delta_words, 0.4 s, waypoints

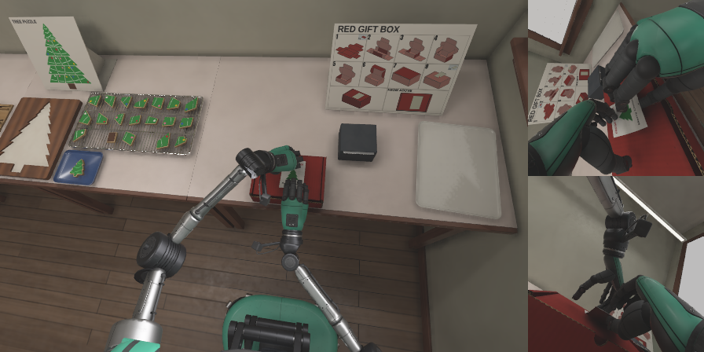R -21 842 305, 8 41 91, 6 -91 40, 20, tips 15 30 124, 20 65 125, 4 65 125, -12 65 121, -28 67 109. L -45 858 379, -17 93 32, -97 -10 -22, 69, tips 15 -5 124, 20 -88 125, 4 -89 125, -12 -90 122, -28 -91 109. Base. Camera 1764, -11 92 38, 99 12 0

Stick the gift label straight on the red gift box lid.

R down 1 away 2 tipaway 0 open 1t501499500i500500500m500500500r500500500l500499500 L left 2 down 10 away 1 tipnear 1 tipleft 1 open 2t500500500i504497500m500500500r500500500l500500500 B500500500
